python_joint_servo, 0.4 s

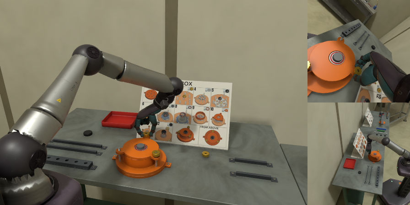R joints 2 62 -44 67 -118 -98 32, 560 -134 89, 0 0 -100, -17 99 0, 22, tips 14 28 124, 24 64 125, 7 66 125, -10 40 65, -21 39 58. Torso joints 716. Base. Camera -298 -445 586, 89 29 -36, 30 -95 -1
arm.servo_j([0.032, 1.083, -0.777, 1.162, -2.058, -1.713, 0.552])
arm.gripper.move(0.022)
arm.move_thumb(0.014, 0.028, 0.124)
arm.move_index(0.024, 0.064, 0.125)
arm.move_middle(0.007, 0.066, 0.125)
arm.move_ring(-0.010, 0.040, 0.065)
arm.move_little(-0.021, 0.039, 0.058)
torso.move(0.716)
base.move(0.000, 0.000, 0.000)

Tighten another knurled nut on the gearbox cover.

arm.servo_j([-0.132, 0.890, -0.876, 1.662, -1.645, -1.185, 1.090])
arm.gripper.move(0.006)
arm.move_thumb(0.018, 0.048, 0.118)
arm.move_index(0.022, 0.054, 0.123)
arm.move_middle(0.006, 0.056, 0.122)
arm.move_ring(-0.010, 0.040, 0.061)
arm.move_little(-0.021, 0.040, 0.055)
